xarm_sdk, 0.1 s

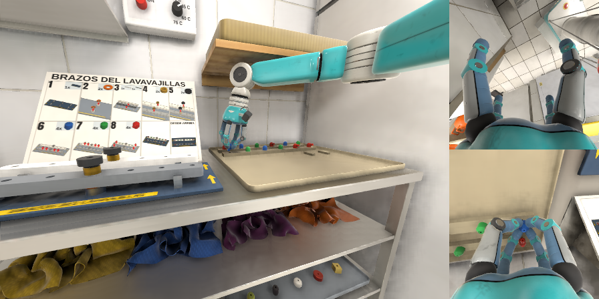R 561 -352 45, 16 11 -98, 88 44 20, 11, tips 0 -12 122, 12 0 123, 0 12 123, -12 0 123. L 295 340 127, -1 0 -100, 0 -100 0, 126, tips 0 73 123, 73 0 123, 0 -73 123, -73 0 123. Base. Head -34 12. Camera 155 -53 132, 81 -55 -20, -56 -83 0
right.set_servo_cartesian([561.0, -351.9, 44.7, 168.7, -1.5, 116.9])
right.set_gripper_position(74)
right.move_thumb(0.0, -12.4, 122.4)
right.move_index(12.0, 0.0, 122.9)
right.move_middle(0.0, 12.0, 122.6)
right.move_ring(-12.3, 0.0, 123.0)
left.set_servo_cartesian([295.4, 340.4, 126.7, -180.0, 0.3, 0.0])
left.set_gripper_position(850)
left.move_thumb(0.0, 72.7, 123.1)
left.move_index(72.8, 0.0, 123.1)
left.move_middle(0.0, -72.8, 123.1)
left.move_ring(-72.8, 0.0, 123.1)
base.move(0.0, 0.0, 0.0)
head.move(-34.3, 11.6)

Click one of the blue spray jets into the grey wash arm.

right.set_servo_cartesian([548.0, -340.1, 47.1, 160.0, -0.8, 117.0])
right.set_gripper_position(0)
right.move_thumb(0.0, -0.3, 115.3)
right.move_index(-8.0, 0.0, 110.7)
right.move_middle(0.0, -7.2, 111.6)
right.move_ring(7.6, 0.0, 110.8)
left.set_servo_cartesian([295.3, 340.7, 126.6, -180.0, 0.3, 0.0])
